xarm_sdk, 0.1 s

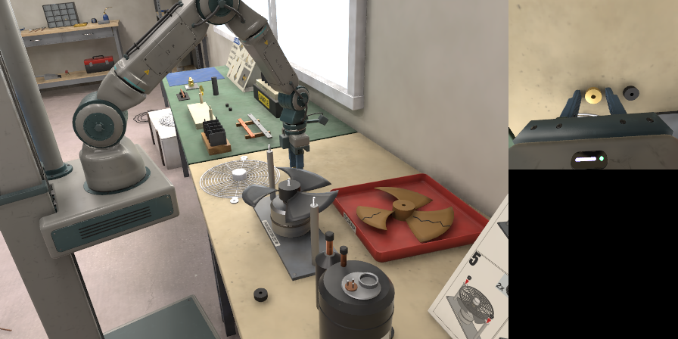R 568 -54 16, 0 0 -100, -23 -97 0, 46. Camera -35 -970 560, 40 80 -44, 87 -48 -8
arm.set_servo_cartesian([567.9, -54.0, 15.6, 179.9, 0.0, -13.4])
arm.set_gripper_position(355)

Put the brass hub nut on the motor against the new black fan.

arm.set_servo_cartesian([567.6, -54.1, 15.9, 179.9, 0.0, -13.4])
arm.set_gripper_position(138)
